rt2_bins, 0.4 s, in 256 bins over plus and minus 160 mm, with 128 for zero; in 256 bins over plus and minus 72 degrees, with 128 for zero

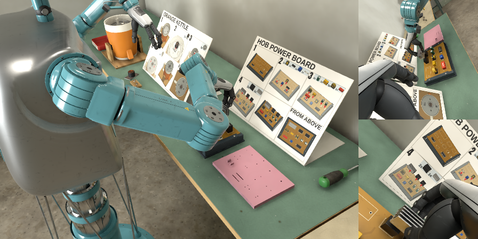R 529 -57 110, -1 0 -100, 100 -1 -1, 20, tips 15 28 124, 24 64 126, 6 64 125. L 413 285 263, 0 0 -100, -42 91 0, 96, tips 15 12 123, 21 -106 124, 4 -106 125. Base. Camera -37 -891 808, 35 72 -60, 87 -48 -8

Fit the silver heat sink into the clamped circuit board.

0 128 186 125 128 128 128 240 128 128 128 128 128 128 128 128 128 128 128 128 128 128 128 0 128 128 128 128 128 128 128 128 128 128 128 128
